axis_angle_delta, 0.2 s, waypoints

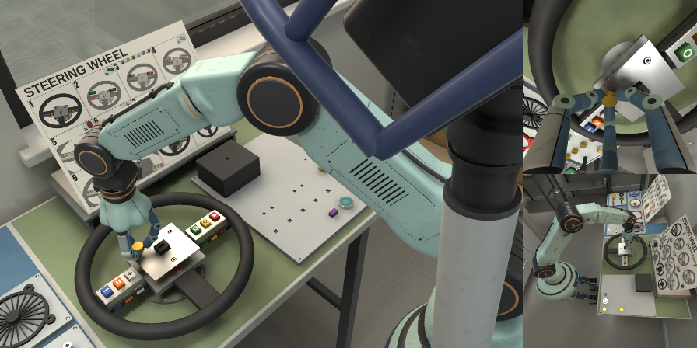R 522 229 88, 1 1 -100, -99 -15 -1, 19, tips 0 -18 146, 15 8 146, -15 8 147. Base. Camera -85 494 823, 51 -53 -68, -75 -66 -5

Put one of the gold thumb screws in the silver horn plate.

position: 0.0 0.0 -0.2; rotation: 0.01 -0.01 -1.00 1.7; gripper: 0.4; thumb: 0.0 0.8 -0.4; index: -1.1 -0.5 -0.5; middle: 1.1 -0.6 -0.5
base: 0.0 0.0 0.0
